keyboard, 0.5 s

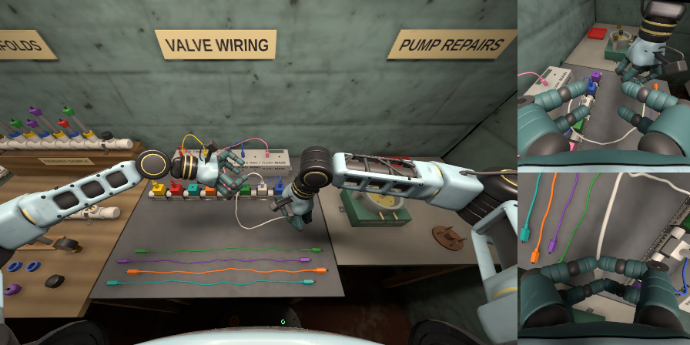R 93 483 251, -12 99 2, -48 -8 87, 0, tips 18 -14 106, 19 0 107, -19 5 110, -19 -4 110. L -37 371 316, 89 42 21, 23 -1 -97, 38, tips 19 28 112, 19 -27 111, -19 -27 112, -19 27 111. Base. Head 0 49. Camera 590, 0 75 66, 100 0 0

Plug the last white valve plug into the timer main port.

R> d9 r39 w23 k8 e5 j18 thumb 0 -1 1 index 0 0 1 middle 0 0 1 ring 0 0 2 L> d34 r14 w4 i3 e1 l13 x1
